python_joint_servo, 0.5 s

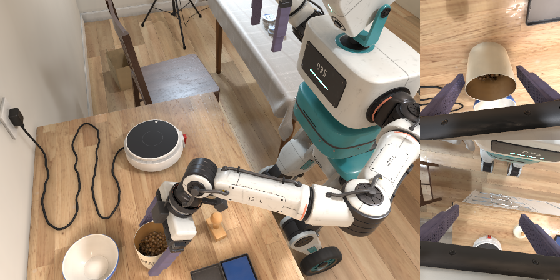R joints 139 23 -80 88 -41 115 -99, 293 -84 1237, 0 0 -100, 0 100 0, 128. L joints 96 36 -92 67 78 -69 34, 705 273 954, 50 0 -87, 0 100 0, 111. Torso joints 306. Camera 664 619 1689, -20 -63 -75, -96 30 0
right.servo_j([2.433, 0.402, -1.402, 1.538, -0.713, 2.006, -1.728])
right.gripper.move(0.128)
left.servo_j([1.678, 0.636, -1.598, 1.174, 1.357, -1.196, 0.588])
left.gripper.move(0.111)
torso.move(0.306)

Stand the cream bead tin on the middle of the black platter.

left.servo_j([1.651, 0.641, -1.600, 1.184, 1.339, -1.170, 0.600])
left.gripper.move(0.073)
